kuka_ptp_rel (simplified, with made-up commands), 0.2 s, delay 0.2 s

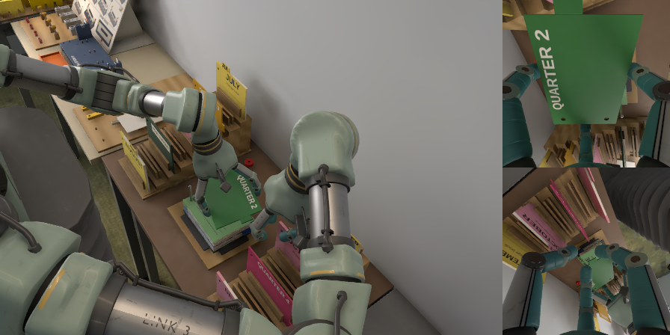R joints 66 50 -59 109 136 -127 -17, 440 -243 266, -12 17 -98, -46 86 21, 28, tips 0 -22 147, 20 11 147, -19 11 147. L joints 51 7 -65 101 87 -128 134, 469 -50 157, 22 -12 -97, -95 -25 -18, 116, tips 0 64 147, 57 -36 146, -58 -35 146. Torso joints 482. Base. Camera 136 -542 870, 43 53 -73, 81 -58 5

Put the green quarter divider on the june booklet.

R: PTP_REL {A1 -1.51, A2 1.24, A3 0.88, A4 3.66, A5 -1.86, A6 -1.83, A7 -3.81}
R: GRIP(28.4)
L: PTP_REL {A1 -0.55, A2 -0.90, A3 -0.22, A4 -4.03, A5 -0.19, A6 1.03, A7 0.59}
L: GRIP(101.9)
